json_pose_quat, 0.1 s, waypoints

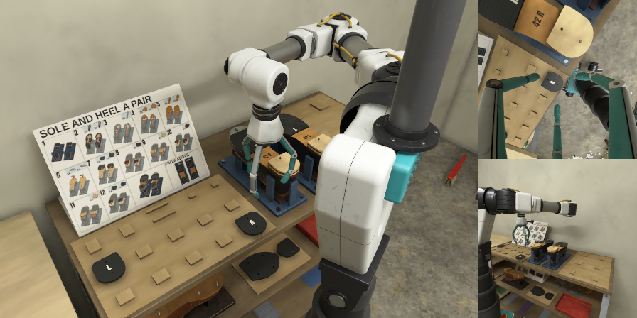R 288 -157 149, -1 -1 -100, -94 35 0, 88, tips 0 -50 199, 44 25 199, -44 25 199. Base. Camera -67 510 823, 42 -66 -62, -84 -54 0
{"arm": {"position": [0.288, -0.157, 0.149], "rotation": [0.007, 0.572, -0.820, 0.004], "gripper": 0.088, "thumb": [0.000, -0.050, 0.199], "index": [0.044, 0.025, 0.199], "middle": [-0.044, 0.025, 0.199]}, "base": [0.000, 0.000, 0.000]}

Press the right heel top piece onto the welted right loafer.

{"arm": {"position": [0.293, -0.129, 0.124], "rotation": [0.008, 0.588, -0.809, 0.005], "gripper": 0.089}}
